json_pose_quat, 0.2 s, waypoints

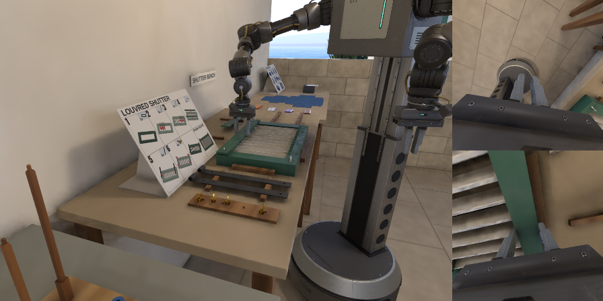R 518 -244 60, 0 0 -100, 71 -70 0, 44. L 303 380 159, 0 0 -100, 84 -54 0, 15. Base. Camera 1086 835 446, -38 -85 -37, -91 41 0
{"right": {"position": [0.518, -0.244, 0.060], "rotation": [0.000, -0.923, -0.385, 0.000], "gripper": 0.044}, "left": {"position": [0.303, 0.380, 0.159], "rotation": [0.000, -0.876, -0.481, 0.001], "gripper": 0.015}, "base": [0.000, 0.000, 0.000]}

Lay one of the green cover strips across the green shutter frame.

{"right": {"position": [0.516, -0.245, 0.059], "rotation": [0.000, -0.923, -0.385, 0.001], "gripper": 0.059}, "left": {"position": [0.302, 0.380, 0.159]}}
